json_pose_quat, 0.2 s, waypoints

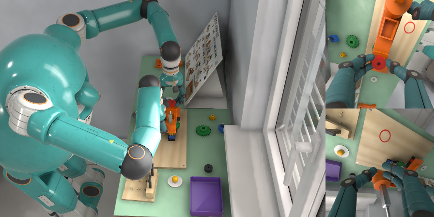R 406 3 154, 12 21 -97, -42 90 14, 11, tips 0 -15 145, 12 13 146, -12 14 147. L 438 136 165, 0 0 -100, -98 -22 0, 21, tips 0 19 145, 12 -19 146, -12 -19 146. Base. Camera 494 -1020 1114, -6 76 -65, 100 6 -3
{"right": {"position": [0.406, 0.003, 0.154], "rotation": [0.081, -0.211, 0.970, 0.090], "gripper": 0.011, "thumb": [0.000, -0.015, 0.145], "index": [0.012, 0.013, 0.146], "middle": [-0.012, 0.014, 0.147]}, "left": {"position": [0.438, 0.136, 0.165], "rotation": [0.001, -0.781, 0.624, -0.002], "gripper": 0.021, "thumb": [0.000, 0.019, 0.145], "index": [0.012, -0.019, 0.146], "middle": [-0.012, -0.019, 0.146]}, "base": [0.000, 0.000, 0.000]}

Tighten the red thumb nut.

{"right": {"gripper": 0.012, "index": [0.012, 0.014, 0.146]}, "left": {"rotation": [0.000, -0.779, 0.627, -0.002], "gripper": 0.023, "thumb": [0.000, 0.021, 0.145], "index": [0.012, -0.020, 0.146], "middle": [-0.012, -0.021, 0.146]}}
